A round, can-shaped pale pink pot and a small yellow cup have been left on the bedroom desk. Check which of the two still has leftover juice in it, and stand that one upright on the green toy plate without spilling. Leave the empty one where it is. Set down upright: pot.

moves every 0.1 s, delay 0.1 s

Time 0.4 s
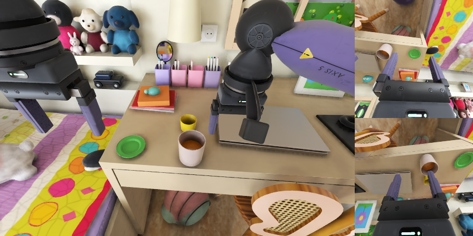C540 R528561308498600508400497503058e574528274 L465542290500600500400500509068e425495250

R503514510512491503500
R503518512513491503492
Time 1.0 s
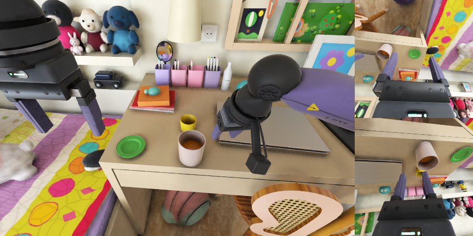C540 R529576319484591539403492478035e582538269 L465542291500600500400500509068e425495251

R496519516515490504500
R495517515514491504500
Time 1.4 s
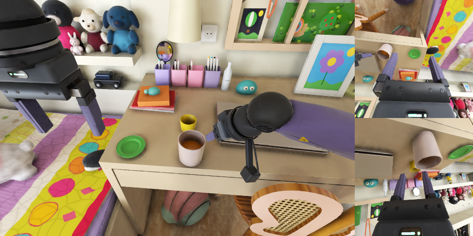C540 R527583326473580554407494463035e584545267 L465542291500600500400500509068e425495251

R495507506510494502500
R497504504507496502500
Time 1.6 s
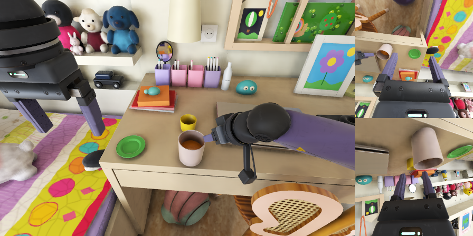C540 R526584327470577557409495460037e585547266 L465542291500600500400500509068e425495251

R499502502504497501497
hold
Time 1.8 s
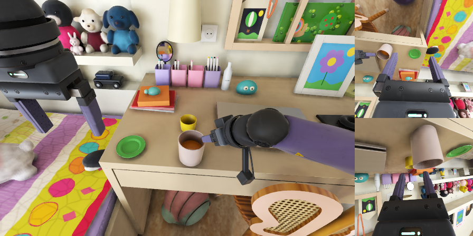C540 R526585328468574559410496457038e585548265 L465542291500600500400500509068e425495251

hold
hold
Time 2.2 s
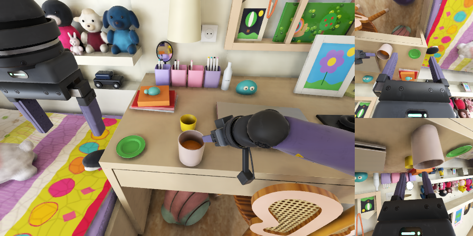C540 R526585328468574559410496457034e585548265 L465542291500600500400500509068e425495251

hold
hold
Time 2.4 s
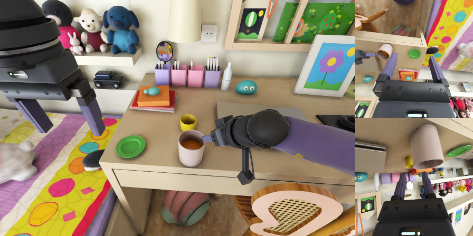C540 R526585328468574559410496457034e585548265 L465542291500600500400500509068e425495251

R499499498
hold
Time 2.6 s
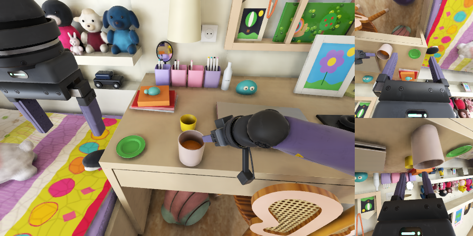C540 R526585327468574559410496457034e585548265 L465542291500600500400500509068e425495251

hold
hold
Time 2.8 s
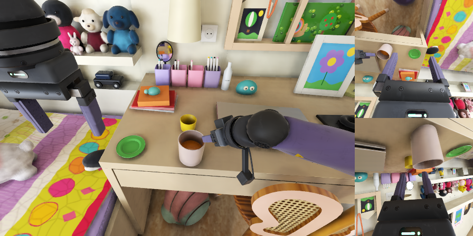C540 R526585327468574559410496457034e585548265 L465542291500600500400500509068e425495251

R498503503
R496508508
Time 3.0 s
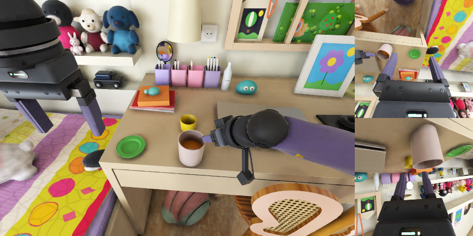C540 R525586328468574559410495457034e585548266 L465542291500600500400500509068e425495251

R493513511
R492516514
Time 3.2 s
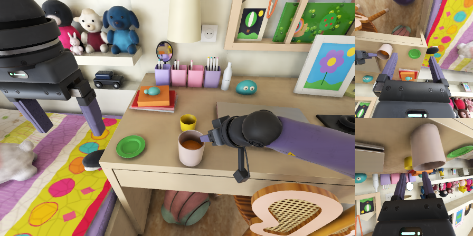C540 R524589331468574559410495457034e582549268 L465542291500600500400500509068e425495251

R491518514
R492517512500501501486
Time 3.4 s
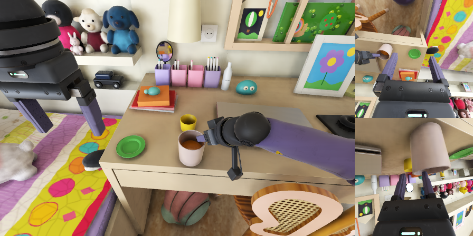C540 R522593335468574559410495457034e579552270 L465542291500600500400500509068e425495251

R495512509
R497507505
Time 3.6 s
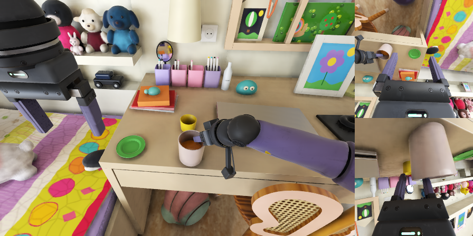C540 R521596337468574559410494458033e577553271 L465542291500600500400500509068e425495250

R498503501
hold
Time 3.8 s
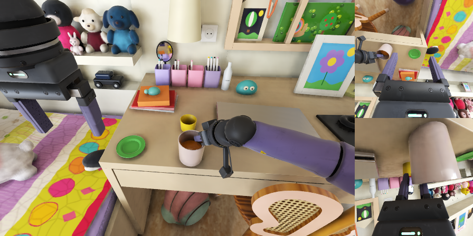C540 R520597338468574559410495458020e576554272 L465542290500600500400500509068e425495250

hold
R501500499500500500480
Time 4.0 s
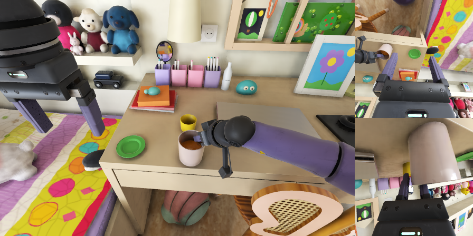C540 R520597338468574559409495458020e576554272 L465542290500600500400500509068e425495250

hold
hold
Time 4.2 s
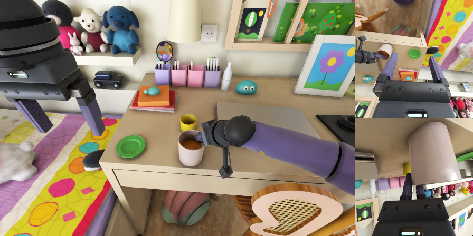C540 R520597338468574559410495458008e576554272 L465542290500600500400500509068e425495250

R500499498
hold
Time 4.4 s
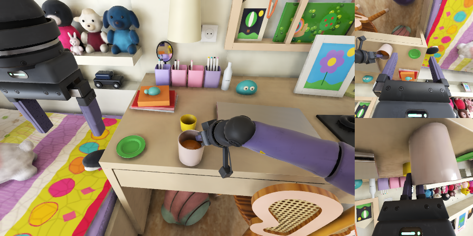C540 R520597338468574559409495458008e576554272 L465542291500600500400500509068e425495251

hold
hold
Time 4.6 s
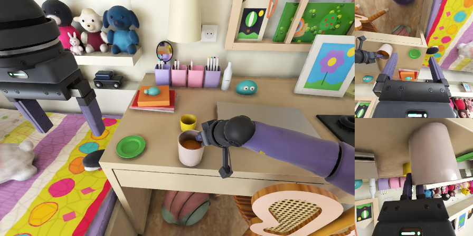C540 R520597338468574559409495458007e576554272 L465542290500600500400500509068e425495250

hold
hold
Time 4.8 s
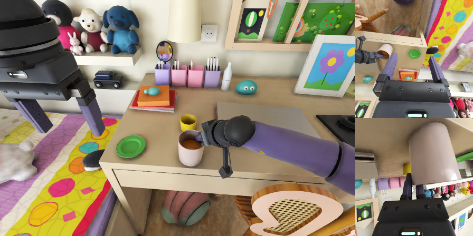C540 R520597338468574559409495458007e576554272 L465542290500600500400500509068e425495250

hold
hold
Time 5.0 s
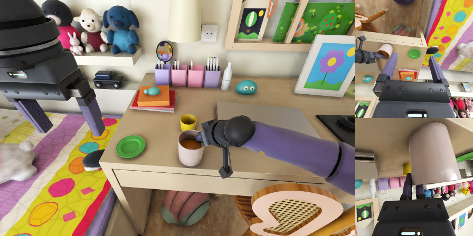C540 R520597338468574559409495458007e576554272 L465542290500600500400500509068e425495250

R500494498
R499487498
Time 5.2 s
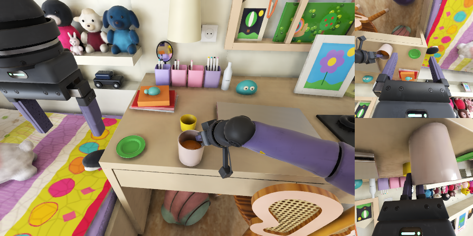C540 R520596338468574559409495458007e576553272 L465542290500600500400500509068e425495250

R494478499
R487472501
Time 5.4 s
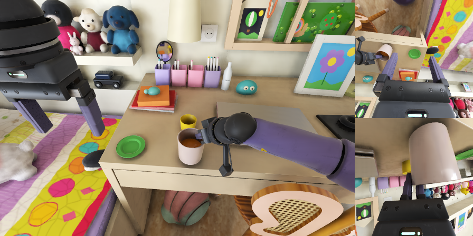C540 R518590338468574559409495458007e576551272 L465542290500600500400500509068e425495250

R474478503
R462487506
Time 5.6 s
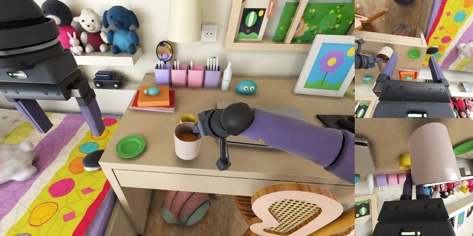C540 R514587339468574559409495458007e572549275 L465542290500600500400500509068e425495250

R456493506
R455496506
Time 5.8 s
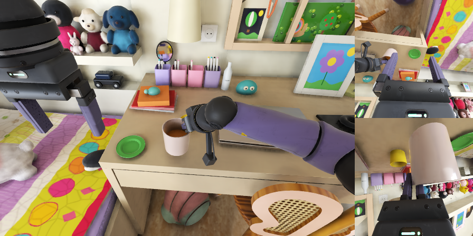C540 R501586341469575559409495458007e564549280 L465542291500600500400500509068e425495250

R455498506
R455498505
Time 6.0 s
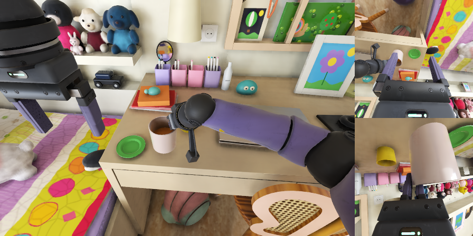C541 R492585345468575559410495457007e553548284 L463541292500600500400500508068e424494251

R455498505
R457499505
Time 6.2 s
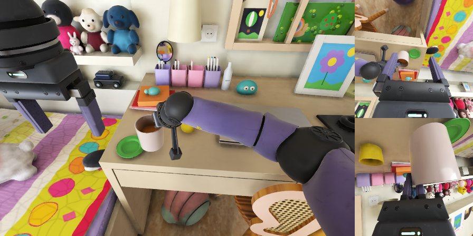C541 R479585347468575559410495457007e542548286 L463541292500600500400500508068e424494251

R462502504
R469505502
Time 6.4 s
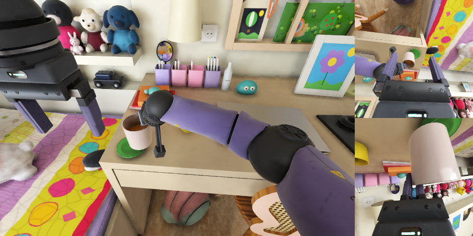C541 R471586348468575559410495457007e532547285 L463541292500600500400500508068e424494251

R482507500
R493507499
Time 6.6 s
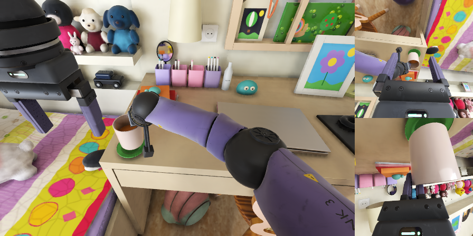C541 R468588349468574559410495457007e526548284 L463541292500600500400500508068e424494252

R499504498
hold
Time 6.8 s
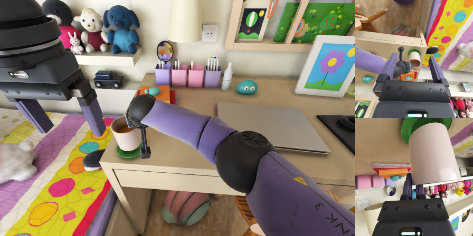C540 R469590347468574559409495458007e526549281 L466542290500600500400500509068e426495250

hold
hold
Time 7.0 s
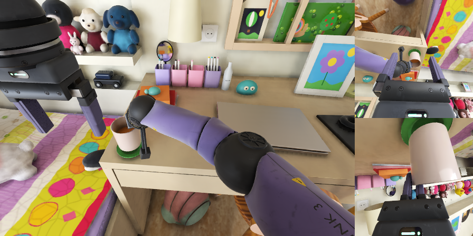C541 R467589349468574559410495457007e524549283 L464541292500600500400500508068e424494252

hold
hold
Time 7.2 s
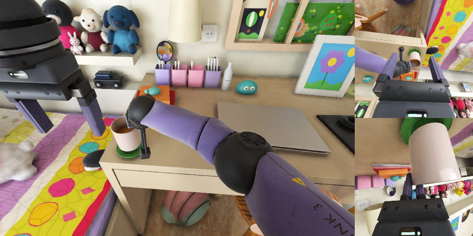C540 R469590347468574559409495458007e526549281 L465542290500600500400500509068e426495250

R503499496
hold
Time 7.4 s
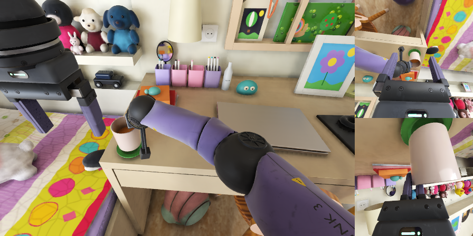C540 R469590347468574559410495458007e526549281 L465542290500600500400500509068e426495250

hold
hold
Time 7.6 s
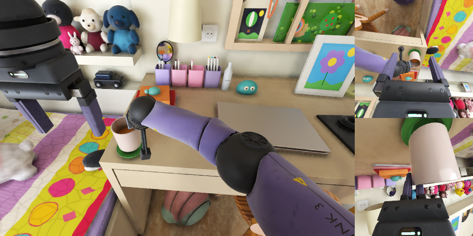C540 R469590347468574559409495458007e527549281 L465542290500600500400500509068e426495250

hold
R502501497
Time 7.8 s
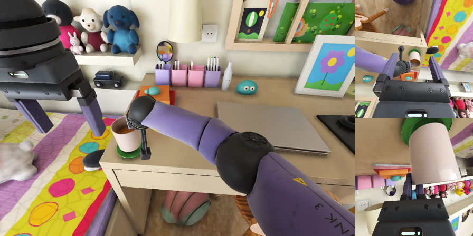C540 R469590347468574559409495458007e526549281 L465542290500600500400500509068e426495250

R502505497
R502507498
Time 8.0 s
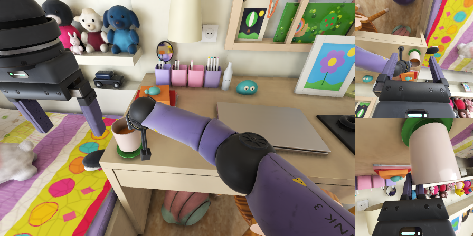C540 R469592347468574559409495458007e526550281 L465542290500600500400500509068e426495250

R502506498
R501503497
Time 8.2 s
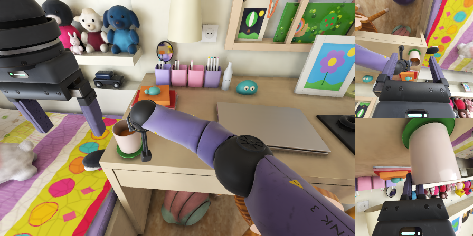C540 R469594347468574559409495458007e526551281 L465542290500600500400500509068e426495250

R502501496
R502500496
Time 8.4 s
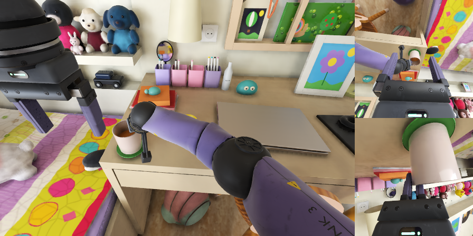C541 R467593349468574559410495457007e524551283 L463541292500600500400500508068e424494252

hold
hold
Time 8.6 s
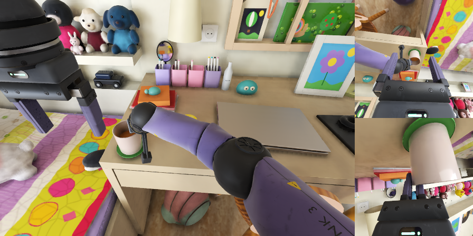C540 R469594347468574559409495458007e526552281 L465542290500600500400500509068e426495250

R501499497500500500518
hold
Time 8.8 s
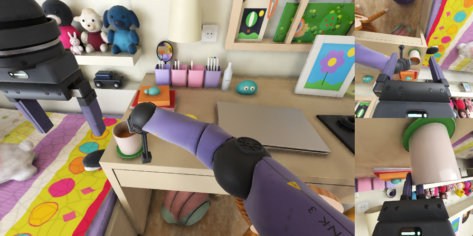C540 R469594347468574559409495458007e525551281 L465542290500600500400500509068e426495250

hold
R502499498
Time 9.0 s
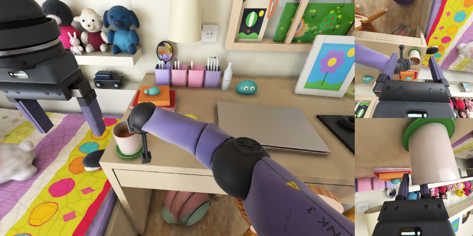C540 R469594347468574559409495458025e525552281 L465542290500600500400500509068e426495250

R504496496500500500506
R505492492
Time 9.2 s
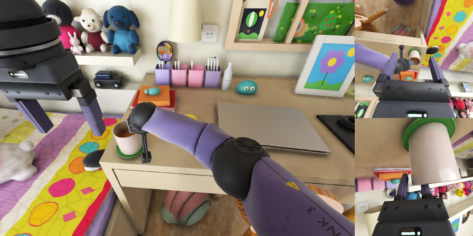C540 R469594347468575559409495458031e526551281 L465542290500600500400500509068e426495250

R508485486501500500512
R512476479
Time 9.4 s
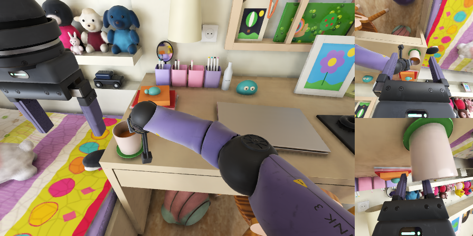C540 R471590343469574559409495458043e531550282 L465542290500600500400500509068e426495250

R515470475500500501514
R516466474
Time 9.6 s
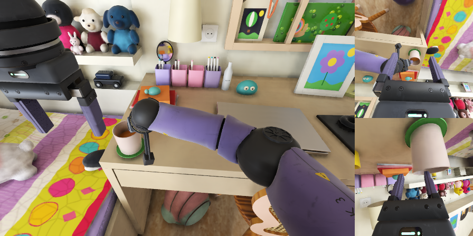C540 R474584339468574560409495458057e539547284 L465542290500600500400500509068e426495250

R517467475499500500510
R517470479
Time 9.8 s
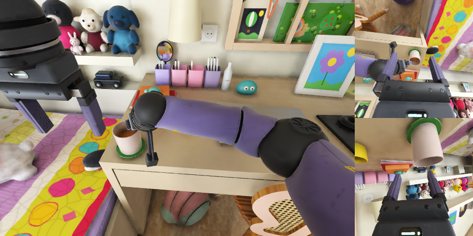C540 R477577334468574559409494458066e545543284 L465542290500600500400500509068e425495250

R515476484
R511483489
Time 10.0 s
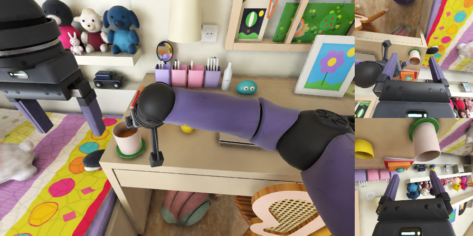C540 R481571330468574559409494458067e549540284 L465542290500600500400500509068e425495250

R507491494
hold
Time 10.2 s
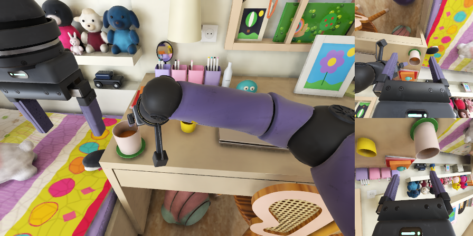C540 R482570329468574559409494458067e550539284 L465542291500600500400500509068e425495251

hold
hold
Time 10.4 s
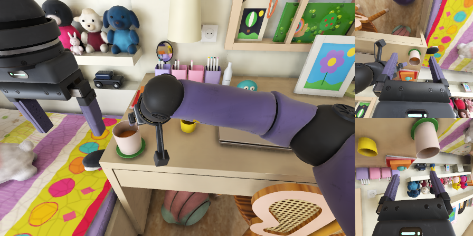C540 R482570329468574559409495458067e550539284 L465542291500600500400500509068e425495250

hold
hold
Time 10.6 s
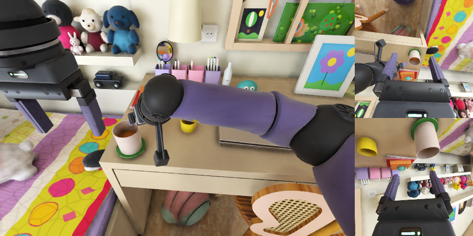C540 R482570329468574559409495458067e550539284 L465542290500600500400500509068e425495250

R501499499
R500499499
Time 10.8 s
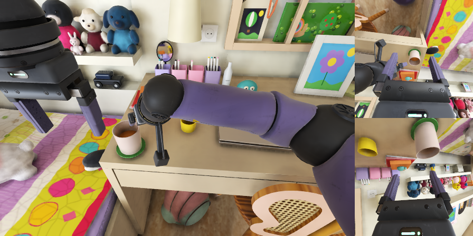C540 R482570329468574559409495458067e550539284 L465542290500600500400500509068e425495250

R500499499
hold
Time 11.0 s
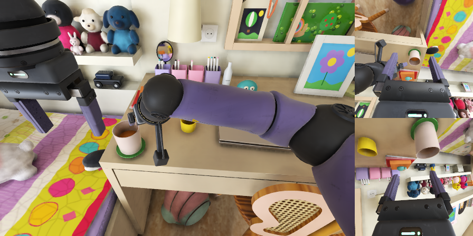C540 R482570329468574559409495458067e550539284 L465542290500600500400500509068e425495250

hold
hold
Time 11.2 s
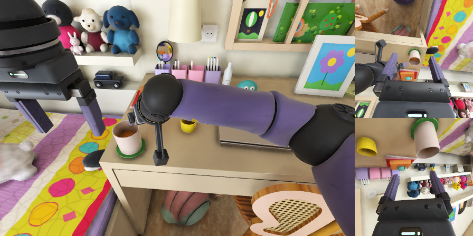C540 R482569329468574559409495458067e550539284 L465542290500600500400500509068e425495250

hold
hold
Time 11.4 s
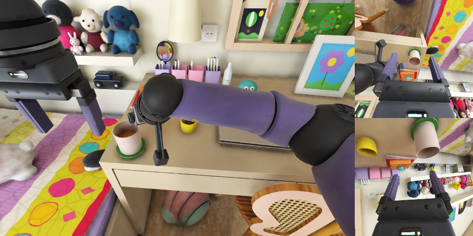C540 R482569329468574559409494458067e550539284 L465542290500600500400500509068e425495250

hold
hold
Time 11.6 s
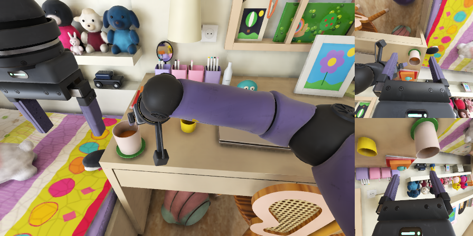C540 R482570329468574559409494458067e550539284 L465542290500600500400500509068e425495250

hold
hold
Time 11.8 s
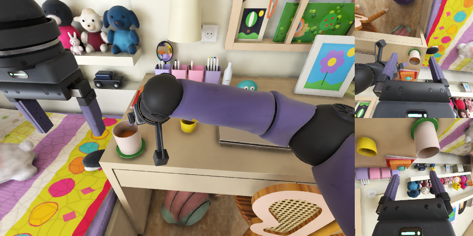C540 R482570329468574559409494458067e550539284 L465542290500600500400500509068e425495250

hold
hold
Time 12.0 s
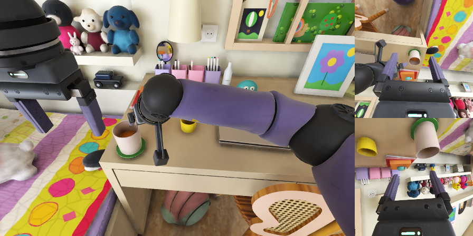C540 R482570329468574559409494458067e550539284 L465542290500600500400500509068e425495250

hold
hold
